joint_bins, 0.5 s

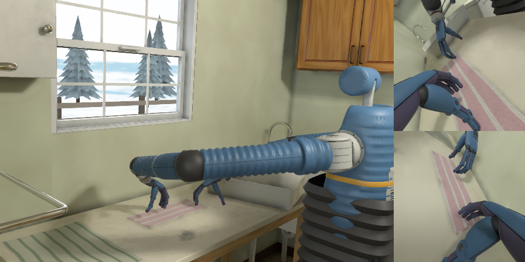R joints 76 19 -93 101 49 -63 54, 660 150 33, -6 -4 -100, 81 59 -7, 116, tips 15 -27 139, 24 111 142, 6 111 142, -11 111 137. L joints 83 57 -97 78 124 -66 -80, 758 435 48, 0 3 -100, 0 100 3, 85, tips 15 8 142, 23 -91 142, 6 -91 142, -10 -92 138. Torso joints 452. Camera -521 1585 703, 66 -73 -16, -73 -68 5

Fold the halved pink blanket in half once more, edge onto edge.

125 127 126 126 124 130 129 255 128 128 128 128 128 128 128 128 128 128 128 128 125 117 126 138 128 144 141 186 128 128 128 128 128 128 128 128 128 128 128 128 128
